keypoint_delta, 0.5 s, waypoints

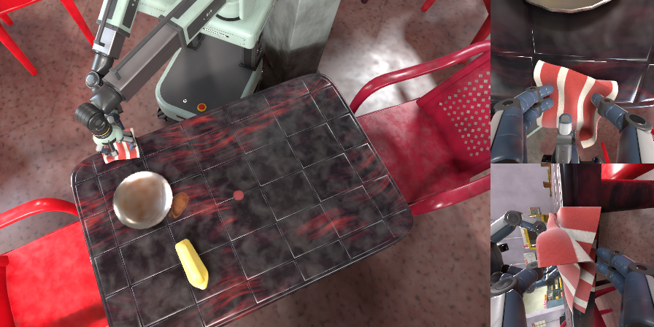R -443 1147 496, 40 23 -89, -10 97 20, 69, tips 0 -44 146, 12 43 146, -12 43 147. L -434 1120 457, 1 100 0, -91 1 -41, 56, tips 0 37 145, 12 -36 147, -12 -36 147. Camera 1860, 0 94 34, 100 0 0

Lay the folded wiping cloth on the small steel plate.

R498496505497508500501492497t500504500i500496500m500496500 L501507501500498500492500497t500500501i500501501m500502501
